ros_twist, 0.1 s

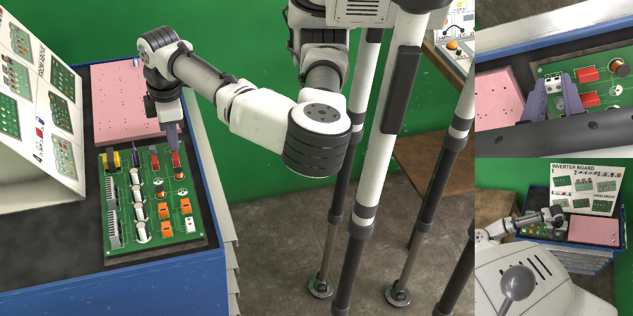R 535 123 1004, 0 0 -100, -32 95 0, 21. Base. Camera 308 914 1732, 8 -71 -70, -100 -10 -2

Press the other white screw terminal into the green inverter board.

twist: {linear: {x: 0.000, y: 0.000, z: -0.006}, angular: {x: 0.00, y: 0.00, z: 0.00}}
gripper: {position: 0.000}
cmd_vel: {linear: {x: 0.000, y: 0.000}, angular: {z: 0.00}}
